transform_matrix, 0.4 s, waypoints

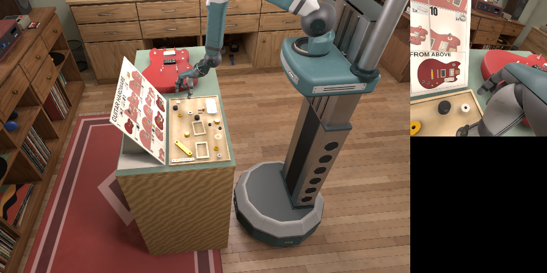R 553 -160 935, 26 24 -93, 69 -72 1, 43, tips 15 7 125, 15 87 126, 6 44 74. Base. Camera 518 905 1728, -4 -69 -72, -100 8 -2
matrix: 0.676 0.689 0.262 0.553 0.646 -0.725 0.240 -0.160 0.355 0.007 -0.935 0.935; gripper: 0.043; thumb: 0.015 0.007 0.125; index: 0.015 0.087 0.126; middle: 0.006 0.044 0.074
base: 0.000 0.000 0.000

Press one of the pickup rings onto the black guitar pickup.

matrix: 0.395 0.917 0.064 0.527 0.905 -0.400 0.142 -0.075 0.156 0.002 -0.988 0.924; thumb: 0.015 0.007 0.124
